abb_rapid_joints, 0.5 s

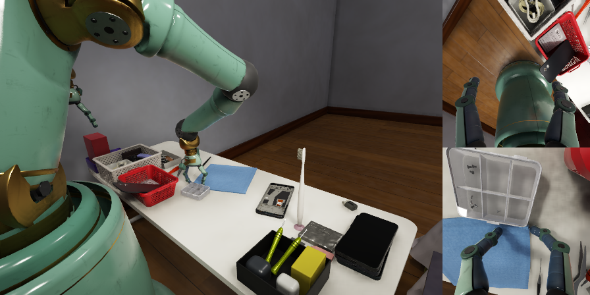R joints 71 48 -95 90 57 -61 -17, 405 -214 12, -2 -6 -100, 34 94 -7, 32, tips 0 -22 97, 0 21 97. L joints 79 40 -69 132 -109 105 -5, 354 82 232, 0 0 -100, 0 -100 0, 83, tips 0 50 96, 0 -49 97. Torso joints 22. Camera -278 -316 383, 93 2 -35, 0 -100 -6
T_ROB_R: MoveAbsJ [71.5,48.0,-94.5,90.5,57.5,-61.3,-16.7], vmax, fine, tool0;
T_ROB_R: g_MoveTo 32.1;
T_ROB_R: Set_thumb [0.0,-21.7,96.7];
T_ROB_R: Set_index [0.0,21.3,97.0];
T_ROB_L: MoveAbsJ [79.0,40.1,-69.0,132.0,-109.2,105.1,-5.2], vmax, fine, tool0;
T_ROB_L: g_MoveTo 83.2;
T_ROB_L: Set_thumb [0.0,49.7,96.4];
T_ROB_L: Set_index [0.0,-49.3,96.7];
Set_torso [22.4];

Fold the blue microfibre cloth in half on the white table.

T_ROB_R: MoveAbsJ [71.4,47.9,-94.5,90.3,57.4,-61.1,-16.8], vmax, fine, tool0;
T_ROB_R: g_MoveTo 18.4;
T_ROB_R: Set_thumb [0.0,-13.1,96.7];
T_ROB_R: Set_index [0.0,14.4,97.0];
